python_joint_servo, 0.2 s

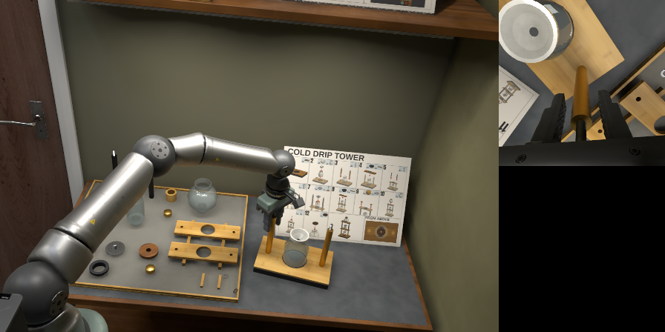R joints 21 70 -53 61 53 71 64, 521 -476 928, 0 0 -100, -73 69 0, 34. Torso joints 586. Base. Camera -553 -370 1910, 81 -2 -59, 4 -100 8
arm.servo_j([0.374, 1.220, -0.929, 1.061, 0.918, 1.239, 1.122])
arm.gripper.move(0.034)
torso.move(0.586)
base.move(0.000, 0.000, 0.000)

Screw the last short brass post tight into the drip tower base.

arm.servo_j([0.394, 1.197, -0.876, 1.058, 0.865, 1.221, 0.704])
torso.move(0.584)
